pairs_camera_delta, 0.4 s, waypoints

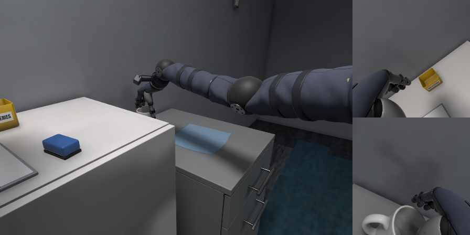R -127 -29 876, -7 88 46, -63 -40 66, 96, tips 15 -12 123, 21 106 124, 4 106 125, -13 107 122, -28 104 102. L -286 -199 276, 1 93 37, 79 22 -58, 96, tips 15 12 123, 21 -106 124, 4 -106 125, -13 -107 122, -28 -104 102. Camera 388, -1 -93 -37

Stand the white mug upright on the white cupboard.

R: position x=-2 y=+21 z=+8 rotation rx=+0.0 ry=-0.2 rz=+0.4 thumb thumb_x=+0 thumb_y=+0 thumb_z=+0 index index_x=+0 index_y=+0 index_z=+0 ring ring_x=+0 ring_y=+0 ring_z=+0 | L: position x=+0 y=+0 z=+0
